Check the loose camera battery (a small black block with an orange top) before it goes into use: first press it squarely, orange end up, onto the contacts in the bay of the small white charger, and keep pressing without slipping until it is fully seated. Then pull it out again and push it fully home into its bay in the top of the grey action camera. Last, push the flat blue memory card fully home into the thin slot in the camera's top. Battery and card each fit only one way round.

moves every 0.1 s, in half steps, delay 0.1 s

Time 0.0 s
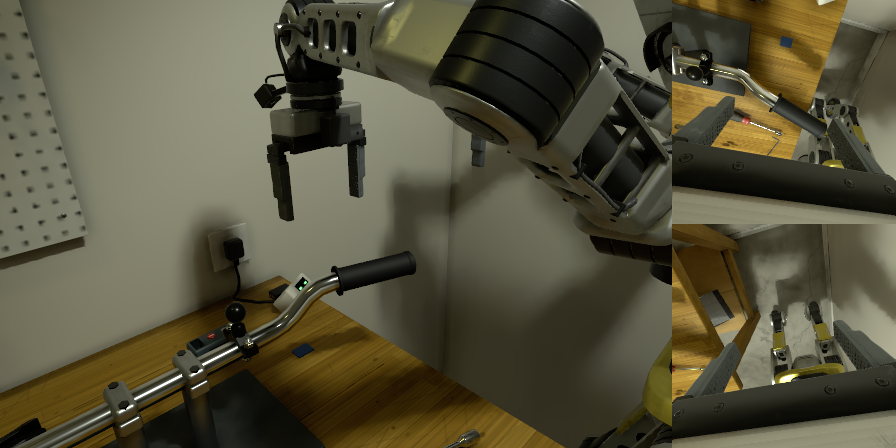C522 R569552444500600500576500565110e625517485 L491550387500600500576500565110e526506325

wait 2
L498500496502498501500
L497500488502496501500
L493500480503494502500
L491500476505492504500
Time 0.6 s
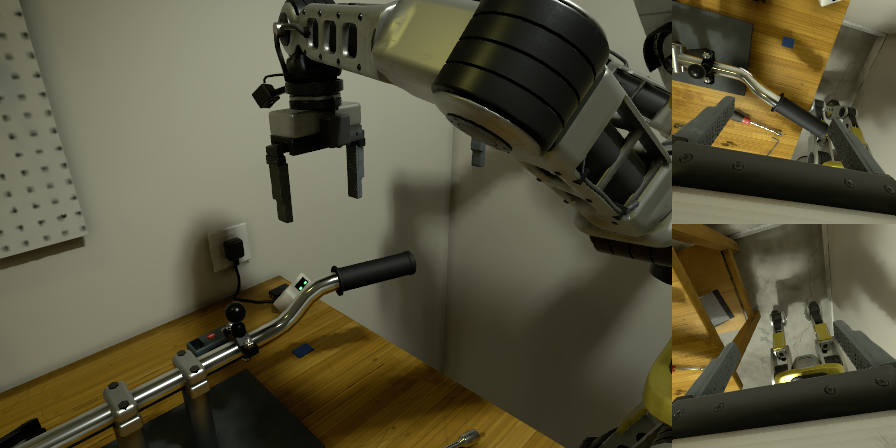C522 R569552444500600500576500565110e625517485 L490550384499600501575500567110e526507322

L490502470506490505500
L489506467508490506500e509528462
L488510469510488507500e509532462
L489512472510488507500
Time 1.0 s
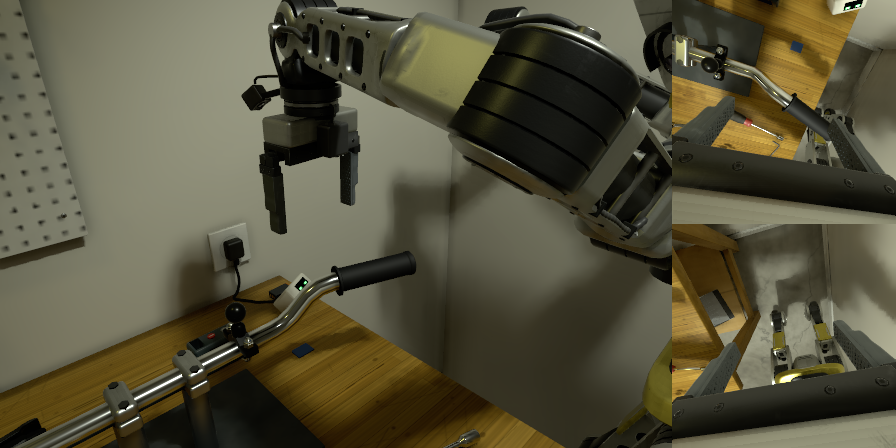C522 R569552444500600500576500565110e625517485 L487551378494600507569499572110e528513314

L491514476511490506500
L493516482511492506500
L493518492512492507500e495554476
L495518504512494507500e490558483
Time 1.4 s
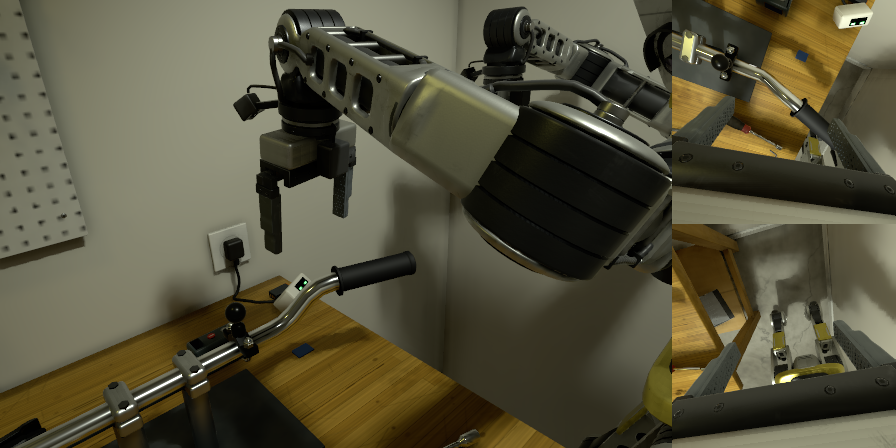C522 R569552444500600500576500565110e625517485 L486554374489598516564495577110e527524308

L498518513512498507500e487558490
L499514522511500508500e484558498
L500508530513500510500e481554506
L501504536513502510500e482542511
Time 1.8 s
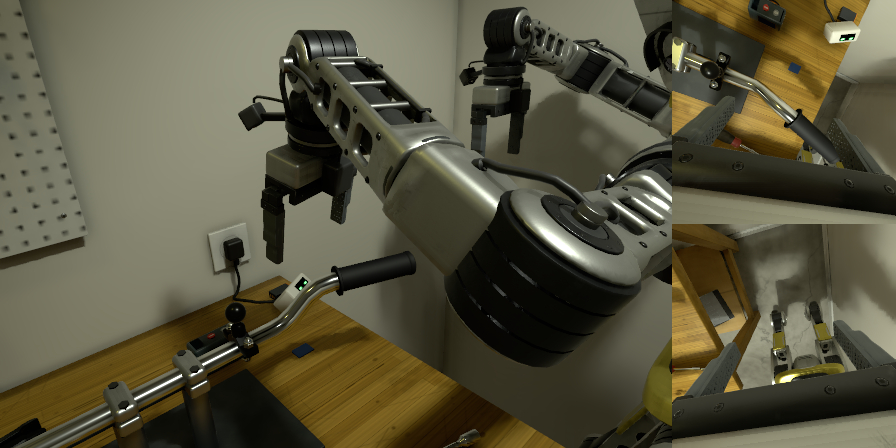C522 R569552444500600500576500565110e625517485 L485557378483595525564492577110e524537307

L503498537510504510500e479538515
L504496538509504512500e477530521
L506492539509504512500e480524520
L505490536508504509500e483518520
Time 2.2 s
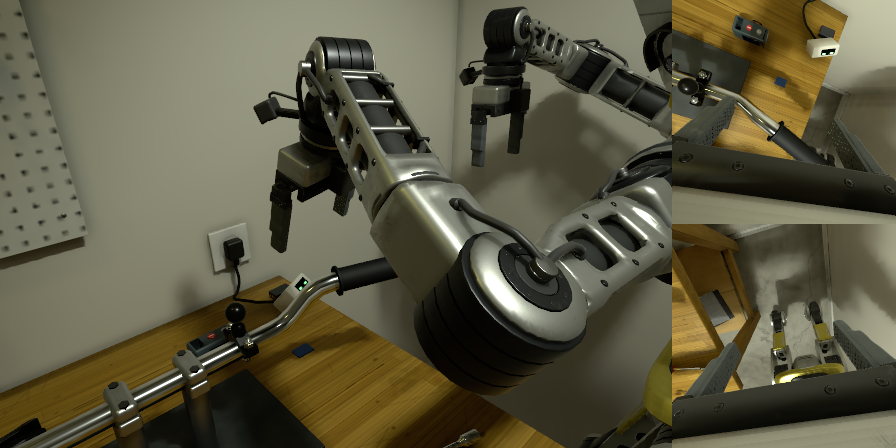C522 R569552444500600500576500565110e625517485 L486556387476591532567491574110e520543311

L506490529507504508500e486514519
L505490524505504506500e489508514
L502492517504502505500e492506511
L501496508e495502506
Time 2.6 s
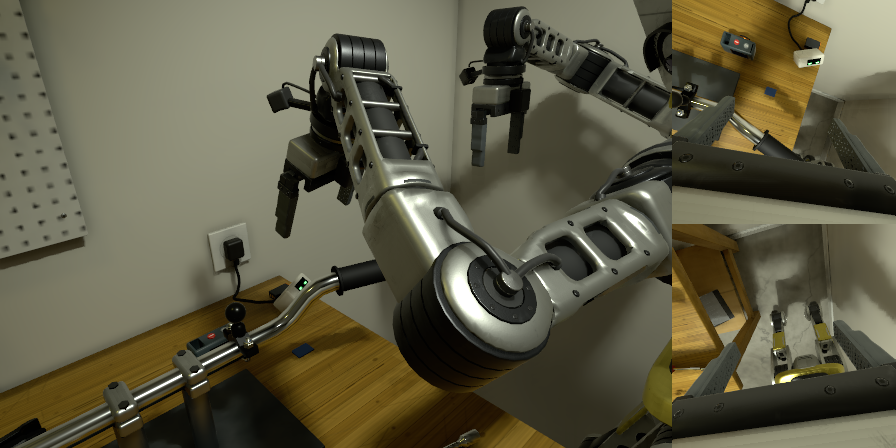C522 R569552444500600500576500565110e625517485 L487554392472589537569492572110e517546314

L500500503e499502502
Le500500500
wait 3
L499502502
L498506506500498500500
L497512510500496500500
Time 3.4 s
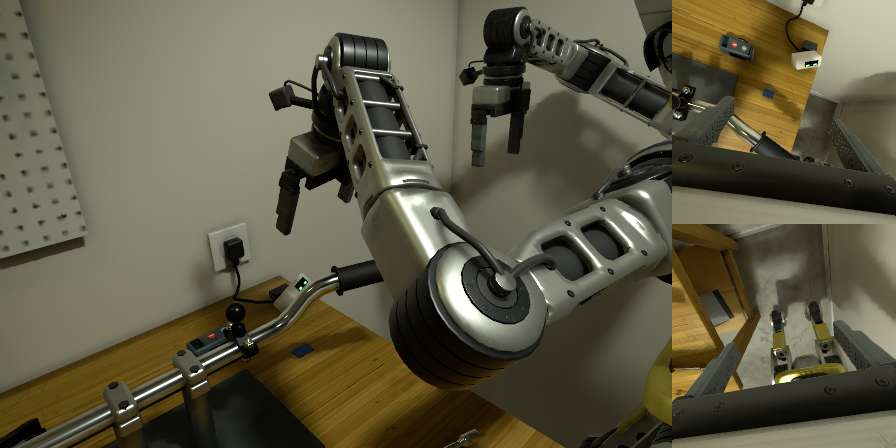C522 R569552444500600500576500565110e625517485 L487554393472589537569492572110e517546315

L495520516500492497500e494504508
Re500496500 L492526521501490496500e492502511
Re501498498 L491532528501488496500e491504516
L491536533501486498500e486510519
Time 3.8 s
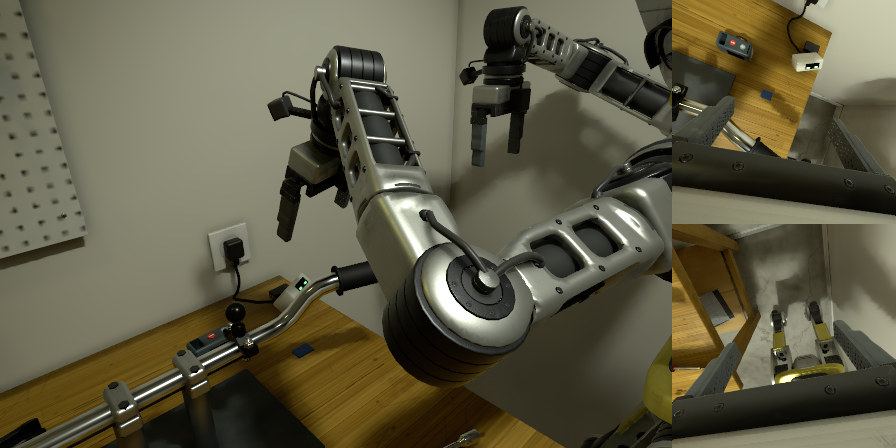C522 R569552444500600500576500565110e625516485 L486559396472589535564490576110e515547317

L491538538501486498500e484510525
L493544542501486498500e483506527
L495548544500484500500e483504530
Re500504500 L497550548500484500500e483502532
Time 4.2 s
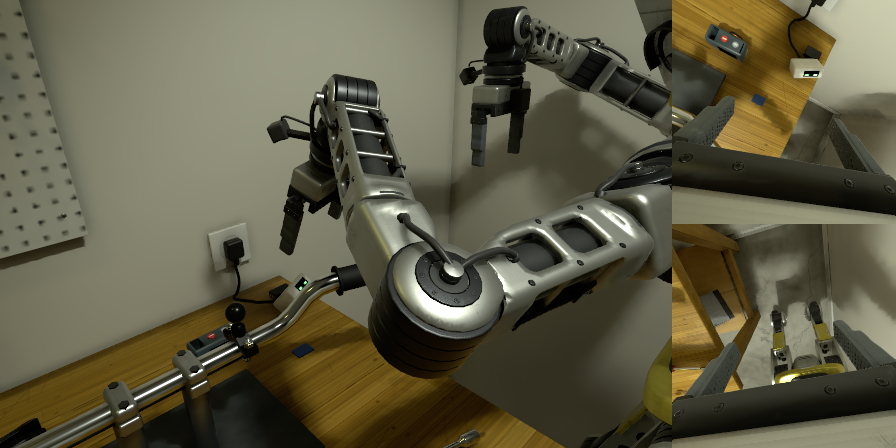C522 R569552444500600500576500565110e625516485 L484568405469590532555489583110e512549324

L499550549500484503500e482498534
L500550550501486506500e483494537
L503550550500486507500e483494540
L503548547500486510500e485492541
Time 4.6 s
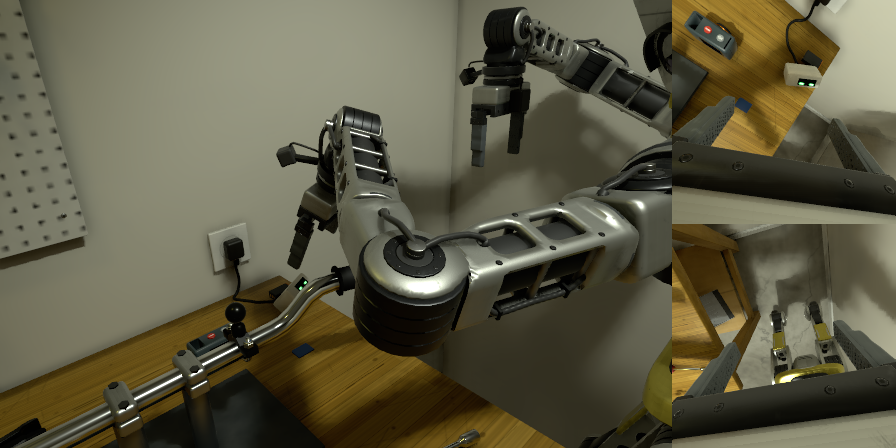C522 R569552444500600500576500565110e625517485 L484579416464589528545491589110e508548332

Re502498501 L502546544500488510500e489488539
Re501500498 L503544540500490513500e490484537
Re501502498 L501540536502492514500e491482536
L500536530502494514500e493480532
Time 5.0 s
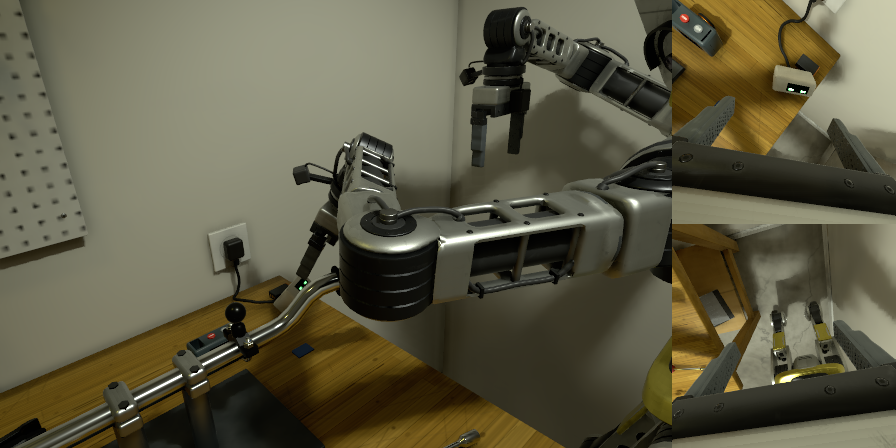C522 R569552444500600500576500565110e625516485 L484589425454585524538494592110e506545340

L499534524501494516500e495476531
L497530520501494516500e495476534
L494524515502496514500e498472526
L493522510502498514500e499476524
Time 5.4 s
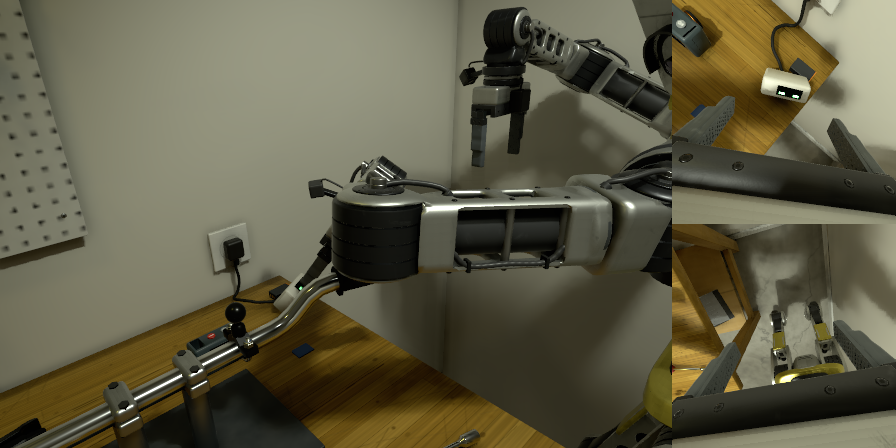C522 R569551444500600500576500565110e625516485 L484595430443579523534497594110e505540347

L491518506502498514500e500478520
L492514504503498512500e501478518
L490512500502500511500e502480514
L491508498501500508500e502486511
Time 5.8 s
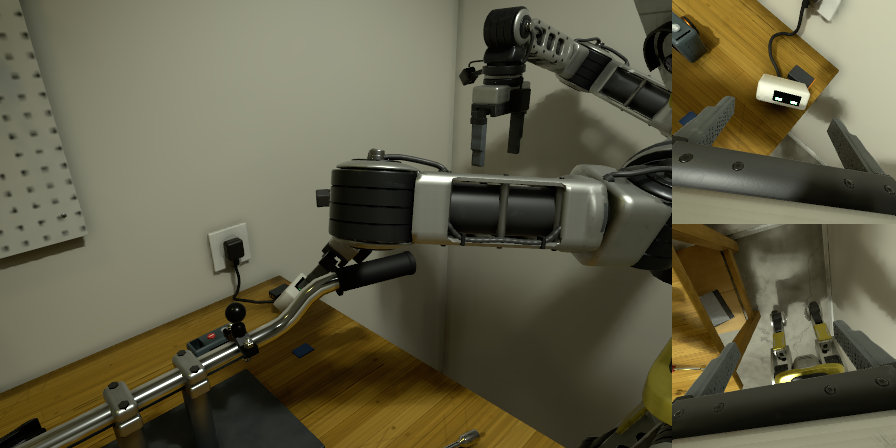C522 R569552444500600500576500565110e625517485 L482599431436573524533499594110e505535351

L493504500501500506500e502488511
L496504499501500506500e501490508
L496502499e502490507
Le502494504
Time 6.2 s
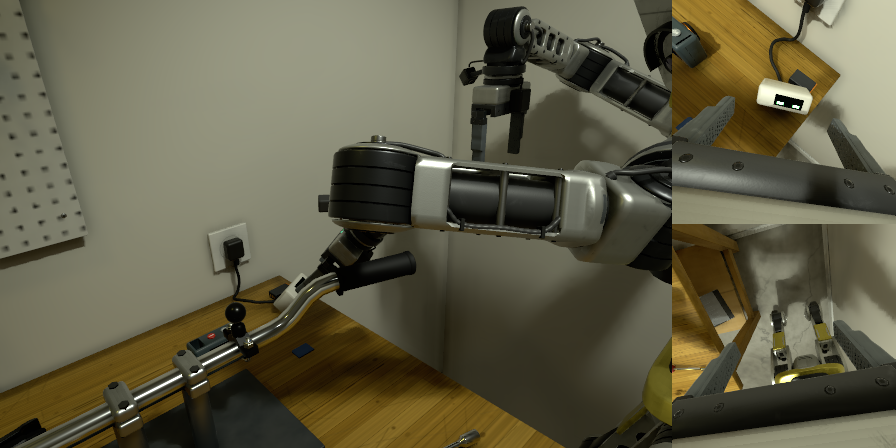C522 R569552444500600500576500565110e625516485 L480600431432569524533500594110e505533353

hold
hold
hold
L488512506500500500488e496518502
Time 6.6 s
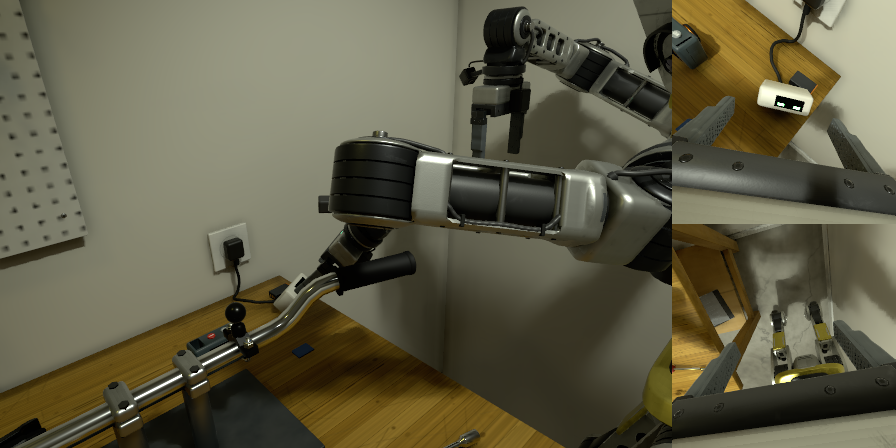C522 R569552444500600500576500565110e625517485 L480600431432569524533500594110e505532353

L477522511e493534502
L471528509e495534504
L472528507500500500496e496530505
L473528510e497524508
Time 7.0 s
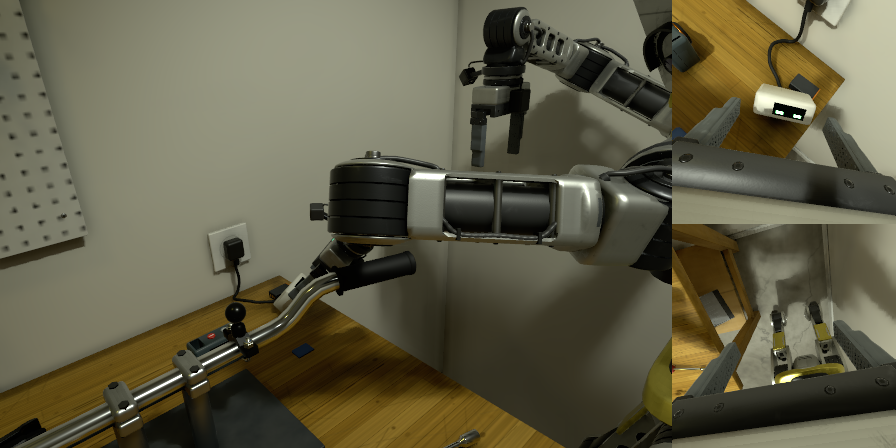C522 R569552444500600500576500565110e625517485 L475606433432570524533500594094e504539354

L474526511
L485516506
L496506502
hold
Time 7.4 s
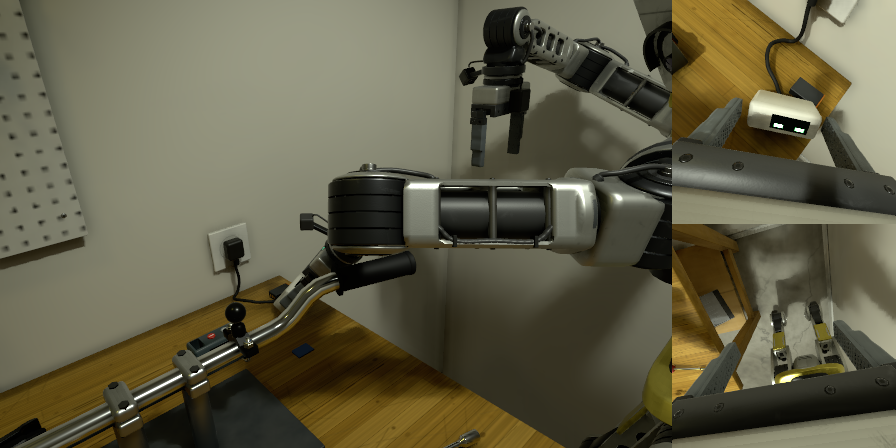C522 R569552444500600500576500565110e625516485 L471609434432570524533500594094e504541356

L500500500500500500479
hold
hold
hold
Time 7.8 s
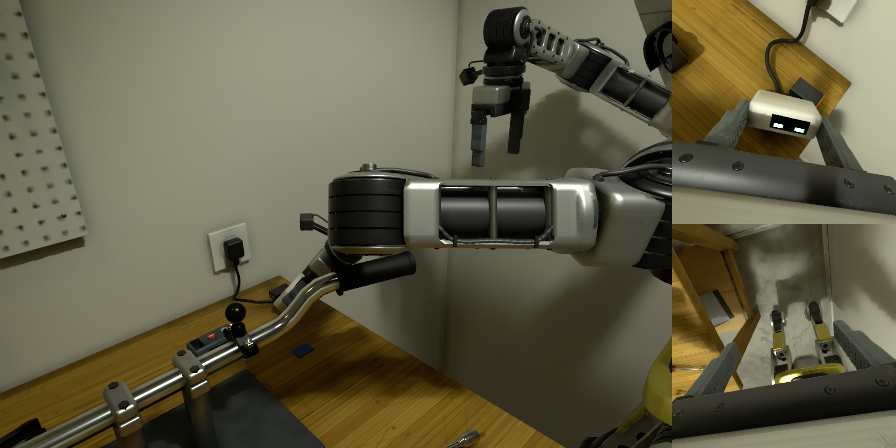C522 R569552444500600500576500565110e625516485 L471609434432570524533500594076e504541356

hold
L500498500500500500496
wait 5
L500498500
hold
hold
hold
L501488498
L504478498497500500500
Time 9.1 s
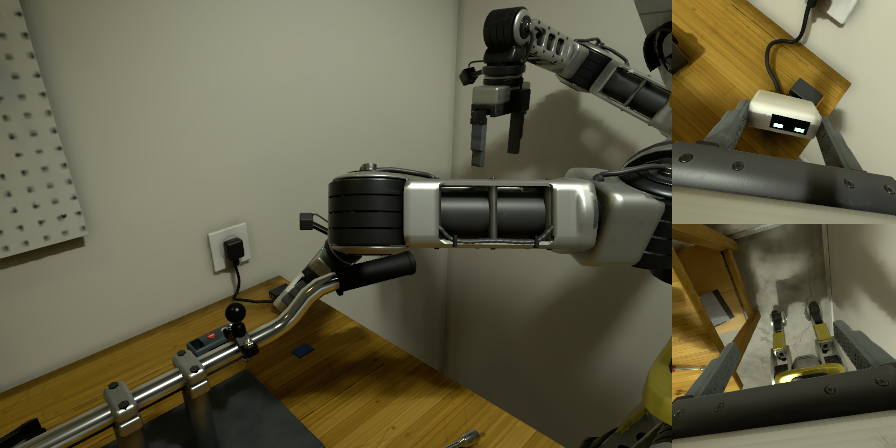C522 R569552444500600500576500565110e625516485 L471608434432570524533500594076e504541355

L508468493486508505500
L508464489473520510500
L510468487459528512500
L512474487450534513500e502486507
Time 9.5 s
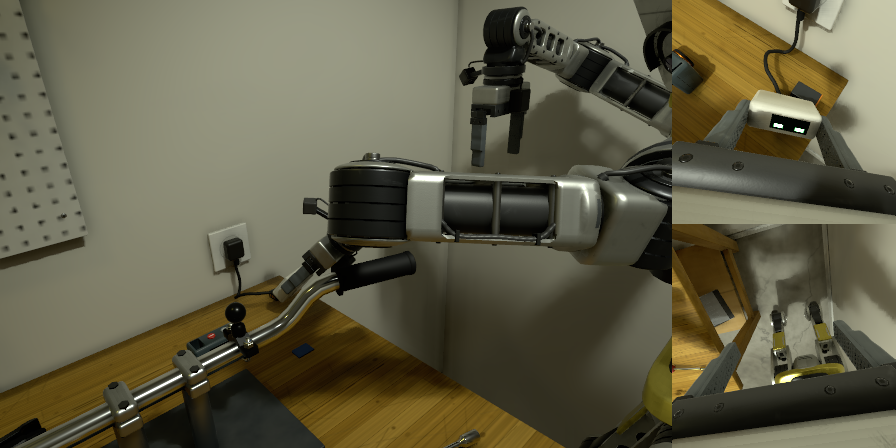C522 R569552444500600500576500565110e625516485 L473602432431570519544519588076e504537355

L510482493446536515500
L506490495445534514500
L502494497445534514500e501494528
L504500498445534514500
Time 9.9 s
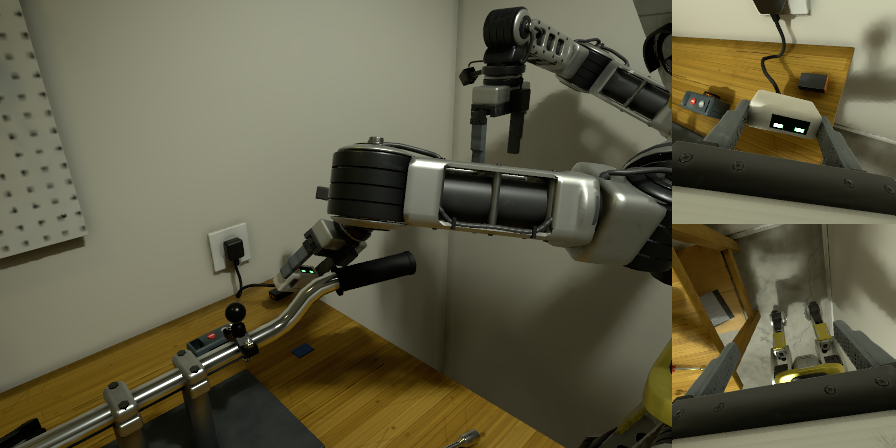C522 R569552444500600500576500565110e625517485 L474599431428569510560555559076e505535359

L504502498445532514500
L504498498443532513500e502502531
L504498498442530512500
L505502496442528512500e502508534
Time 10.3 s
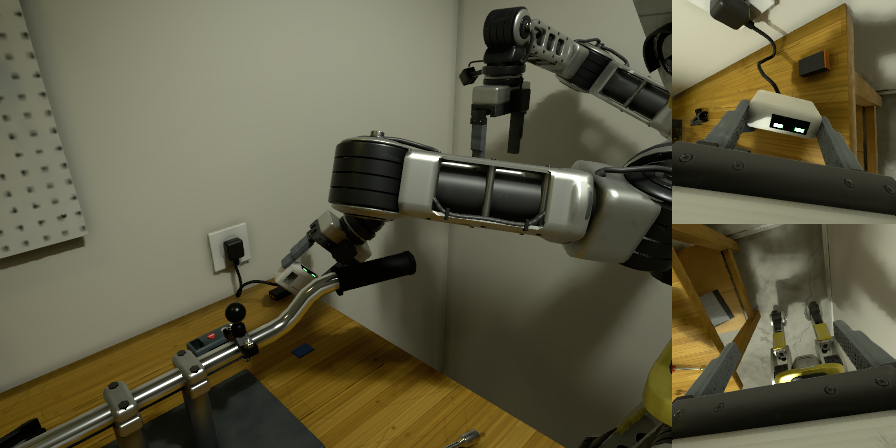C522 R569552444500600500576500565110e625517485 L475599430423564499563576515076e505535366

L505500496440528510500e503508532
L505500496440528508500
L504502498441526506500
L503502500441524506500
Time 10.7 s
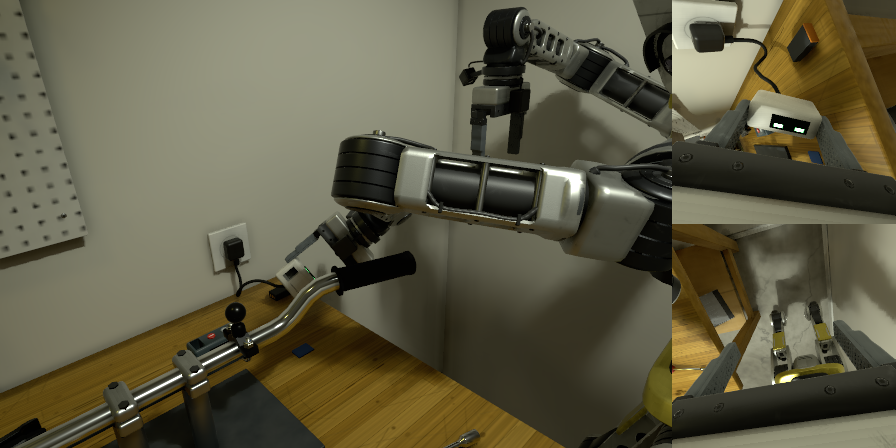C522 R569552444500600500576500565110e625517485 L476600429418556488557576468076e507535374

L502504497438524504500
L504504495437522501500
L502506497437522501500
L504510498438522499500e509514532
